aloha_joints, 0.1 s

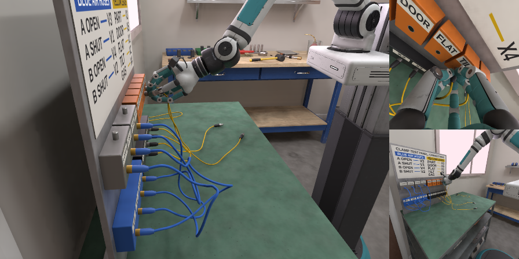R joints -27 45 98 51 -32 61, 771 253 275, 88 -1 -48, -4 -100 -5, 8, tips 0 -12 147, 12 -4 146, 6 9 146, -7 10 147, -13 -4 146. Torso joints 850. Base. Camera 638 1001 520, 1 -90 -45, -100 -1 1
[-0.478, 0.787, 1.713, 0.892, -0.558, 1.068, 0.05, 0.000, -0.012, 0.147, 0.012, -0.004, 0.146, 0.006, 0.009, 0.146, -0.007, 0.010, 0.147, -0.013, -0.004, 0.146, 0.850, 0.000, 0.000, 0.000]

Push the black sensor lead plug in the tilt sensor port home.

[-0.474, 0.797, 1.695, 0.904, -0.546, 1.052, 0.18, 0.000, 0.016, 0.127, -0.021, 0.007, 0.117, -0.015, -0.021, 0.116, 0.015, -0.020, 0.115, 0.019, 0.007, 0.118, 0.849, 0.000, 0.000, 0.000]
